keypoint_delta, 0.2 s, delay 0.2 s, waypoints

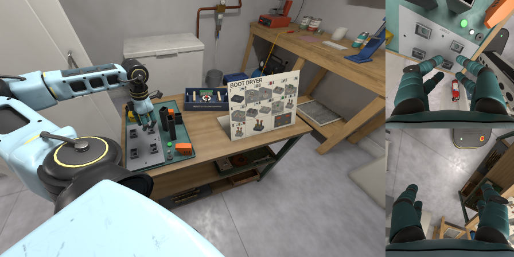R 415 293 -9, 0 100 0, -74 0 67, 112, tips 19 -66 131, 19 66 131, -19 66 131, -19 -66 131. L -198 427 409, -8 100 -6, 67 1 -74, 22, tips 19 19 131, 19 -19 131, -19 -19 131, -19 20 131. Base. Head 42 48. Camera 606, 0 74 67, 100 0 0

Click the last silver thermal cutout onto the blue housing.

R500500500501500501501500501 L524511489471498490493498514t500501500i500500500m500500500r500500500 B500500500
